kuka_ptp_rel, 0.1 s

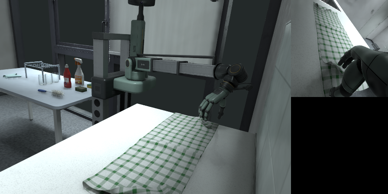R joints 26 96 231 225 -39 -102 96, 755 -475 953, -2 -2 -100, -61 -79 3, 65, tips 15 7 124, 21 87 125, 4 87 125, -12 88 122. Torso joints 559. Camera 869 -1352 1292, -45 84 -30, 87 49 7

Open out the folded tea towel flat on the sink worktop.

PTP_REL {A1 0.18, A2 -0.15, A3 -0.4, A4 -0.4, A5 0.08, A6 -0.38, A7 0.75}
GRIP(66.5)
